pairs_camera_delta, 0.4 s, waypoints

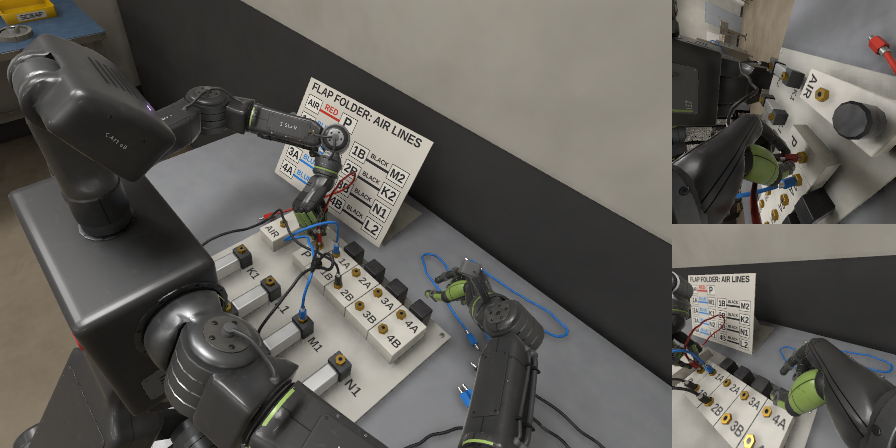R 195 122 833, -59 20 78, 59 -55 59, 14, tips 15 27 124, 15 67 125, 6 44 74, -10 40 66, -22 39 60. L -44 21 1018, 27 90 34, 85 -39 35, 2, tips 15 -34 124, 17 -58 126, 7 -45 63, -10 -43 56, -22 -42 51. Base. Camera 826, 6 -70 -71

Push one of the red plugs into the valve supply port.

R: position x=+0 y=+0 z=+0 grip=+1 thumb thumb_x=+0 thumb_y=+0 thumb_z=+0 index index_x=+0 index_y=-1 index_z=+0 middle middle_x=+0 middle_y=+0 middle_z=+0 ring ring_x=+0 ring_y=+0 ring_z=+0 little little_x=+0 little_y=+0 little_z=+0 | L: position x=+0 y=+3 z=+3 rotation rx=+0.1 ry=+0.0 rz=+0.0 grip=-2 thumb thumb_x=+2 thumb_y=-25 thumb_z=-10 index index_x=+3 index_y=+24 index_z=-11 ring ring_x=+0 ring_y=+0 ring_z=+0 little little_x=+0 little_y=+0 little_z=+0 | base forward=+0 left=+0 turn_left=+0.0
